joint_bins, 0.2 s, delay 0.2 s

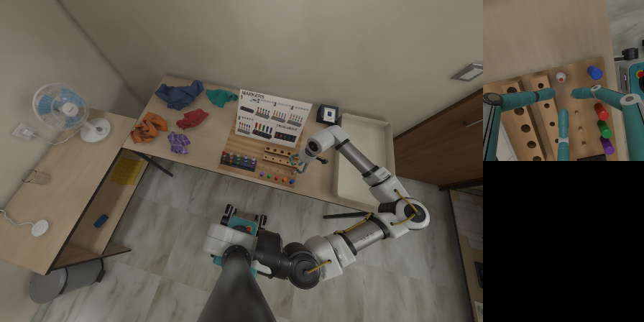R joints 106 54 -99 105 -84 88 92, 501 -203 121, -1 0 -100, -75 66 1, 27, tips 0 -20 200, 17 10 199, -17 10 199. Torso joints 279. Base. Camera 116 8 997, 34 11 -93, 29 -96 -1

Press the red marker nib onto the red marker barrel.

126 128 123 127 126 122 133 39 128 128 128 128 128 128 128 128 128 129 128 128 128
